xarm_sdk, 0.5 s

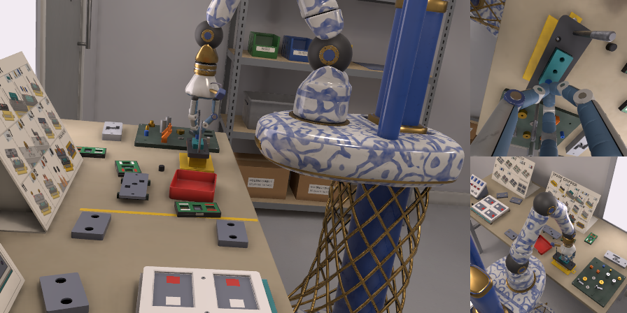R 358 -101 82, 1 0 -100, 99 -14 1, 0, tips 0 -5 147, 7 4 147, -6 4 147. Base. Camera 570 1261 426, -22 -93 -29, -97 20 12
arm.set_servo_cartesian([358.1, -101.0, 82.5, 179.4, 0.1, 82.2])
arm.set_gripper_position(0)
arm.move_thumb(0.0, -5.5, 146.9)
arm.move_index(6.9, 4.0, 147.0)
arm.move_middle(-5.5, 4.1, 147.3)
base.move(0.0, 0.0, 0.0)

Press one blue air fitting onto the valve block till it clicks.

arm.set_servo_cartesian([357.5, -100.0, 82.5, 179.7, 0.0, 82.2])
arm.set_gripper_position(294)
arm.move_thumb(0.0, 26.3, 123.0)
arm.move_index(-29.2, -17.1, 111.1)
arm.move_middle(31.6, -18.0, 109.3)
base.move(0.1, 0.0, 0.0)
